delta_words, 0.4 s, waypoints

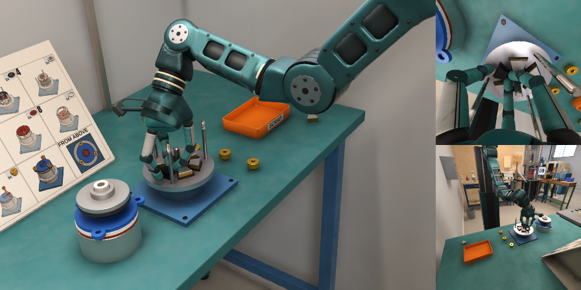R -124 555 880, -1 100 -2, 61 2 80, 20, tips 0 -39 153, 8 4 153, -7 4 152. Base. Camera 1494, -3 51 86, 100 6 0

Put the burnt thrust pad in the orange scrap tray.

R down 2 near 1 tipaway 0 close 17t500504500i496498499m503498500 B500500500
